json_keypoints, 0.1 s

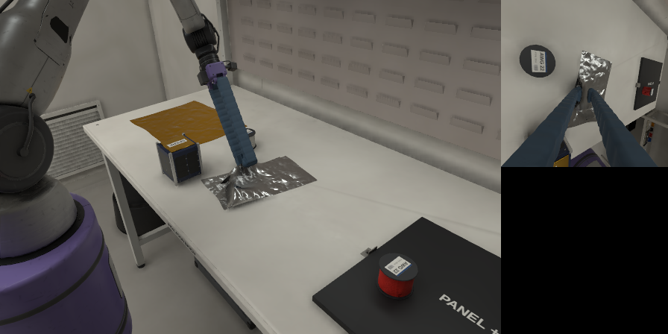R 622 124 44, -5 -57 -82, -7 -82 57, 20. Camera 64 -709 626, 48 70 -52, 80 -60 -6
{"arm": {"points": [627.6, 191.7, 142.5, 623.0, 140.4, 32.3, 620.1, 107.3, 55.2]}}

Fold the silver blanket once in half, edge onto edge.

{"arm": {"points": [627.6, 195.1, 145.5, 623.6, 148.1, 32.2, 619.9, 106.3, 61.2]}}
